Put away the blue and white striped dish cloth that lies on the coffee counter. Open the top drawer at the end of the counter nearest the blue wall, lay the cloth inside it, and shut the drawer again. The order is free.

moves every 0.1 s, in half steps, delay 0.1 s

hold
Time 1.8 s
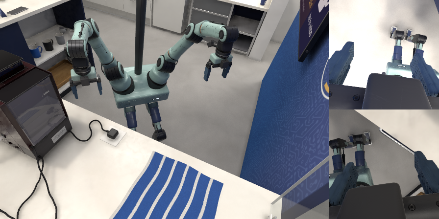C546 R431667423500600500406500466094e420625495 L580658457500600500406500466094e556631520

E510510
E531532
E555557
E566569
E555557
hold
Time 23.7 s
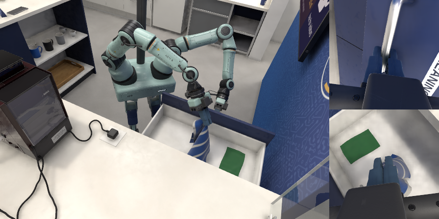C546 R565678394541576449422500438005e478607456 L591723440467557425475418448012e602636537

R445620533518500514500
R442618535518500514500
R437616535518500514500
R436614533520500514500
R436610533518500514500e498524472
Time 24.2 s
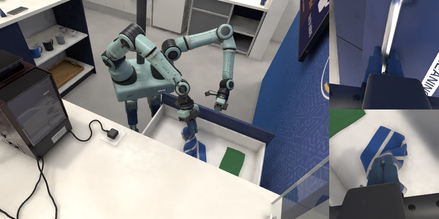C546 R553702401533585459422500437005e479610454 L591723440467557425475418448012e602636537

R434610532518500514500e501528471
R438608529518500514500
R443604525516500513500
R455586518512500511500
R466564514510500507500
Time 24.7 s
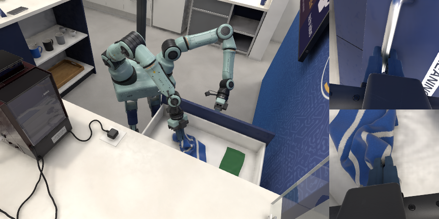C546 R541724406524592469422500437005e480617448 L591723440467557425475418448012e602636537

R480536508
hold
hold
hold
hold
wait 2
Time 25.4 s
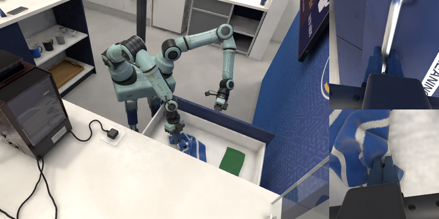C546 R539729406523593471422500437005e480618447 L591723440467557425475418448012e602636537

R500500500
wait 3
R499486502500500500540
R498474504500500500540
R496462503500500500540
R495458502500500500528
R489448503
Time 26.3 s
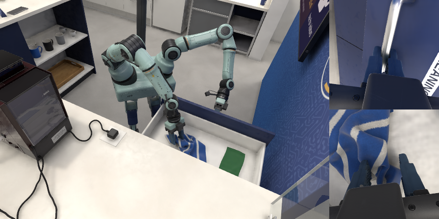C546 R539725407523593471422500437062e478616447 L591723440467557425475418448012e602636537

R485432508
R473408513
R464388518
R452380520
R439380523
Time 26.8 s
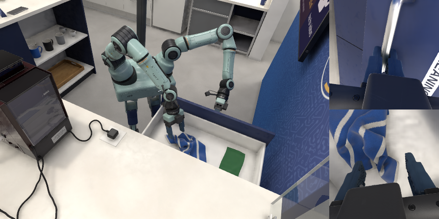C546 R535708409523593471422500438066e466606452 L591723440467557425476418448012e602636537

R423386524
R413392525
R403398527
R403404531
R404410530
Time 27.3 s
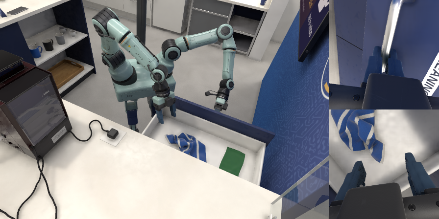C546 R519686413523593471422500438066e445595463 L591722440467557425476418448012e602636537

R412418527
R429434520
R447452516
R468472510
hold
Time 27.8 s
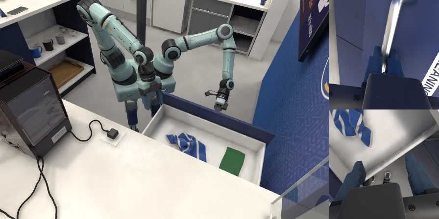C546 R504672418523593471422500437066e432591475 L591722440467557425476418448012e602636537

hold
hold
hold
L485498490
L477498470
L464498439501498503500
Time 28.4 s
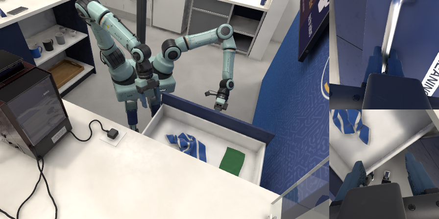C546 R503671418523593471422500437066e432591476 L591722439467558425475418448012e602636537

L449498407
L440500384501496503500
L438500372501494503500
L438500367
L441500364
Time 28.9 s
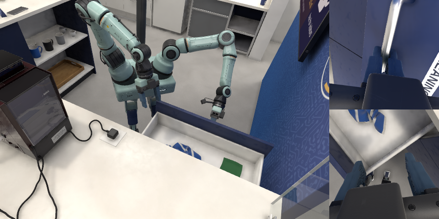C546 R503671418523593471422500438066e432591476 L581723418468558425475418448012e604641520

L442500363
L444500364
L446500365
L448500364500496500500
L451500363
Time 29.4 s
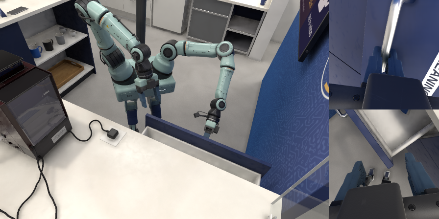C546 R503670418523593471422500438066e432591476 L568723392467558425476418448012e597645496

L453500364
L459500374
L469500390
L478500410501496498500
L488500431501498498500
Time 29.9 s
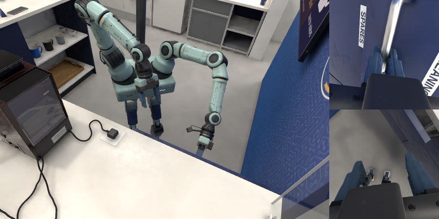C546 R503671418523593471422500438066e432591476 L557723368466558426475418448012e581647474

L497500449499500497500
L501500467499502497500
L506500479499504497500
L507500486499506497500
L505500489498508499500
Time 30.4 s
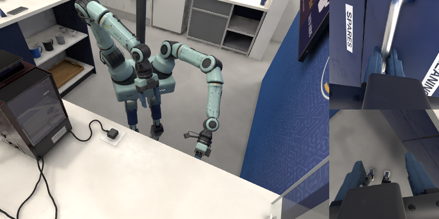C546 R503670418523593471422500438066e432591476 L554723362465558427475419448012e575648468

L503500486498510499500
L501500485496510498500
hold
hold
hold
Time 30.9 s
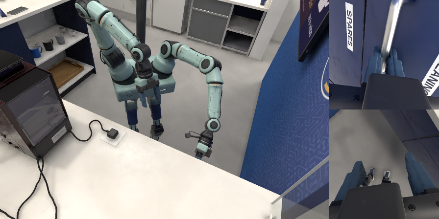C546 R503670418523593471422500437066e432591476 L554723362462558428474419448012e574649468

L503498486496506495524
hold
L501502494
L503498504
L504490513
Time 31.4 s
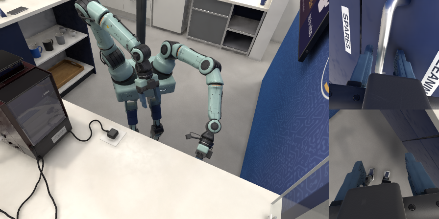C546 R503671418523593471422500438066e432591476 L555722361462558428472418450036e574649467

L508480524
L519464546
L532448566
L541434582
L541428586
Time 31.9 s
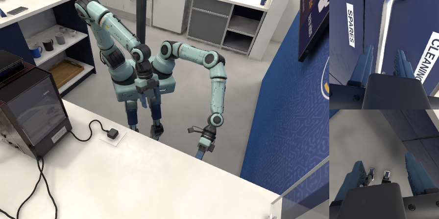C546 R503671418523593471422500437066e432591476 L559715370462558428471418450036e580640476

L533438575
L525454557
L514474534
hold
hold
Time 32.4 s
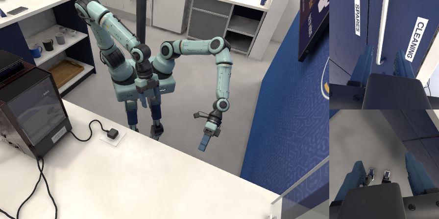C546 R503671418523593471422500437066e432591476 L564706381462558428471418450036e584631486

hold
hold
hold
hold
hold
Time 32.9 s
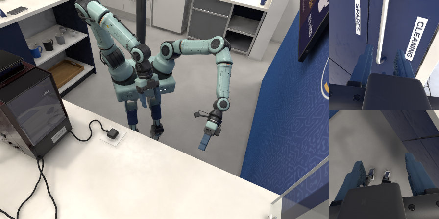C546 R503671418523593471422500437066e432591476 L564706381462558428471418450036e584631486

hold
hold
hold
hold
hold
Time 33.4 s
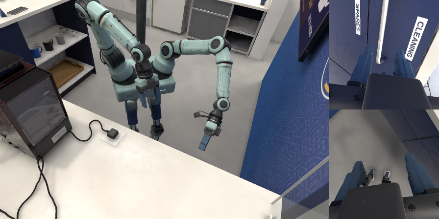C546 R503671418523593471422500437066e432591476 L564706381462558428471418450036e584631486

done
